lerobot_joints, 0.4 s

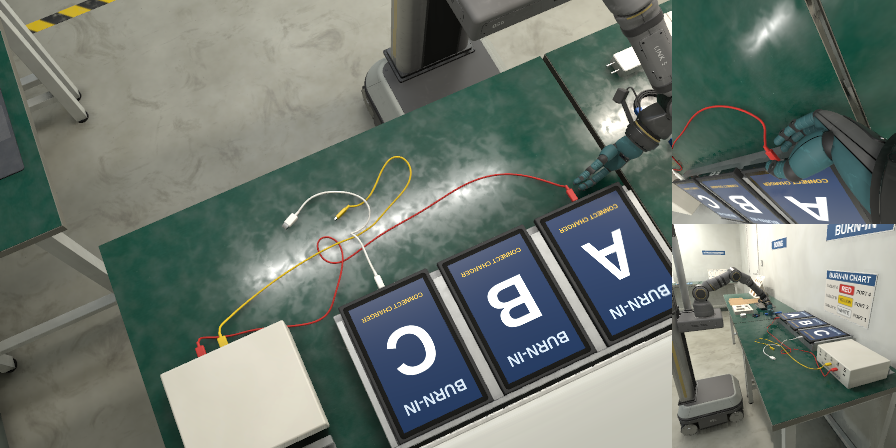R joints -2 58 17 77 -72 70 -47, 561 -69 840, 21 -98 -7, 3 8 -100, 22, tips 13 22 104, 20 57 106, 6 57 106. Torso joints 514. Base. Camera 877 -634 2081, -33 7 -94, 40 91 -7
{"j1.pos": -1.7, "j2.pos": 58.0, "j3.pos": 16.6, "j4.pos": 77.4, "j5.pos": -71.9, "j6.pos": 69.6, "j7.pos": -47.0, "grip.pos": 28, "thumb_x.pos": 13.0, "thumb_y.pos": 21.9, "thumb_z.pos": 104.4, "index_x.pos": 20.3, "index_y.pos": 56.8, "index_z.pos": 105.7, "middle_x.pos": 5.6, "middle_y.pos": 56.9, "middle_z.pos": 105.6, "t1.pos": 514.1, "forward.pos": 0.0, "left.pos": 0.0, "turn_left.pos": 0.0}

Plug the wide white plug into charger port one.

{"j1.pos": 0.6, "j2.pos": 47.3, "j3.pos": 20.2, "j4.pos": 85.6, "j5.pos": -69.9, "j6.pos": 72.7, "j7.pos": -48.7, "grip.pos": 29, "thumb_x.pos": 13.2, "thumb_y.pos": 21.3, "thumb_z.pos": 104.4, "index_x.pos": 20.3, "index_y.pos": 56.8, "index_z.pos": 105.7, "middle_x.pos": 5.5, "middle_y.pos": 57.4, "middle_z.pos": 105.6, "t1.pos": 512.9, "forward.pos": 0.3, "left.pos": 0.0, "turn_left.pos": 0.0}
